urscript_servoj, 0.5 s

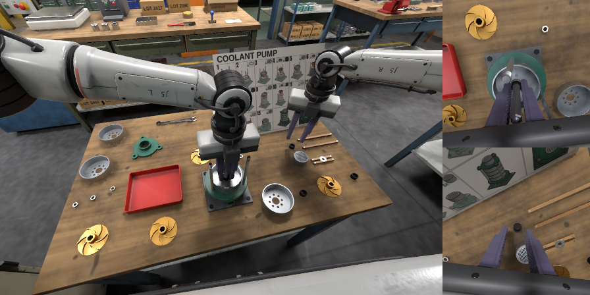R joints 100 49 -113 84 -81 76 -120, 522 -322 58, 0 0 -100, -46 -89 0, 36. L joints 101 3 -105 93 -79 75 -87, 388 -53 77, 0 0 -100, 10 -100 0, 19. Torso joints 329. Base. Head -7 50. Camera 146 -9 494, 63 -8 -77, -12 -99 0
servoj([1.7505, 0.8504, -1.9655, 1.4584, -1.4198, 1.3328, -2.1008]) # right
rq_move(184) # right
servoj([1.7652, 0.0461, -1.8339, 1.6247, -1.3869, 1.3141, -1.5167]) # left
rq_move(216) # left
set_torso([0.329])
set_base([0.000, 0.000, 0.0000])
set_head([-0.1220, 0.8787])

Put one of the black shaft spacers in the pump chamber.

servoj([1.7528, 0.0416, -1.8435, 1.6213, -1.3992, 1.3034, -1.5135]) # left
rq_move(219) # left
set_base([0.000, 0.000, -0.0003])
